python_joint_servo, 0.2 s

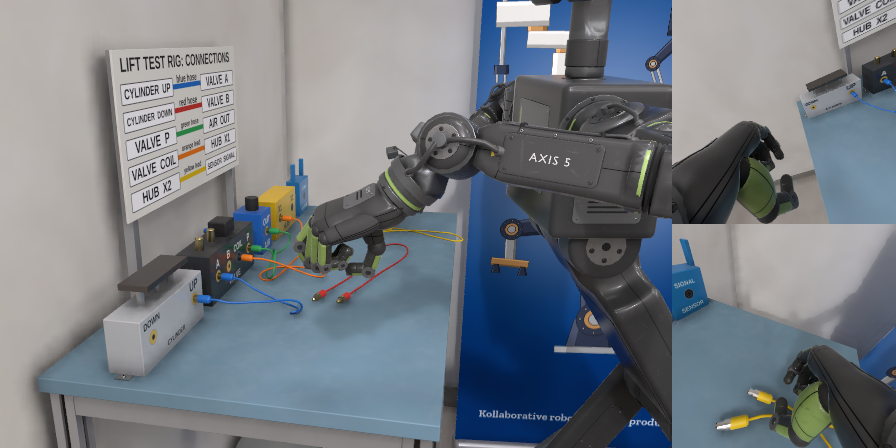R joints 91 101 -126 135 -157 87 -21, 281 -499 36, 41 -8 -91, -19 -98 0, 9, tips 18 30 106, 18 64 108, 6 43 74, -10 40 66, -21 39 60. L joints 61 93 -56 124 76 -50 41, 435 345 203, 14 -21 -97, -99 0 -14, 12, tips 17 -28 106, 17 -66 108, 7 -44 74, -10 -40 66, -21 -39 60. Torso joints 448. Base. Camera 427 1065 487, 1 -96 -29, -100 -1 0
right.servo_j([1.587, 1.770, -2.208, 2.363, -2.742, 1.511, -0.361])
right.gripper.move(0.009)
right.move_thumb(0.018, 0.030, 0.106)
right.move_index(0.018, 0.064, 0.108)
right.move_middle(0.006, 0.043, 0.074)
right.move_ring(-0.010, 0.040, 0.066)
right.move_little(-0.021, 0.039, 0.060)
left.servo_j([1.073, 1.619, -0.982, 2.167, 1.332, -0.877, 0.719])
left.gripper.move(0.012)
left.move_thumb(0.017, -0.028, 0.106)
left.move_index(0.017, -0.066, 0.108)
left.move_middle(0.007, -0.044, 0.074)
left.move_ring(-0.010, -0.040, 0.066)
left.move_little(-0.021, -0.039, 0.060)
torso.move(0.448)
base.move(0.000, 0.000, 0.000)

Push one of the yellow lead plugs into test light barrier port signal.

right.servo_j([1.565, 1.740, -2.207, 2.345, -2.736, 1.511, -0.314])
right.gripper.move(0.010)
right.move_thumb(0.018, 0.029, 0.106)
right.move_middle(0.006, 0.044, 0.074)
left.servo_j([1.073, 1.619, -0.983, 2.167, 1.330, -0.876, 0.721])
left.move_thumb(0.017, -0.027, 0.106)
left.move_middle(0.006, -0.044, 0.073)
left.move_little(-0.021, -0.039, 0.059)
